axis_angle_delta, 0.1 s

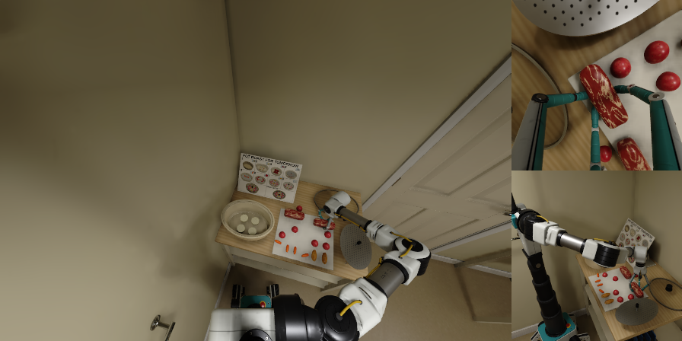R 519 -453 38, 0 0 -100, -26 97 0, 44, tips 0 -23 196, 38 21 199, -17 6 196. Base. Camera 50 -12 1195, 61 1 -79, 0 -100 -1

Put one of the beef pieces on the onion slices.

position: -0.1 0.3 2.2; rotation: 0.77 -0.64 0.03 0.1; gripper: 2.9; thumb: 0.0 1.5 -0.4; index: -4.1 -2.8 -1.4; middle: 2.5 0.5 -0.7
base: 0.0 0.0 0.0
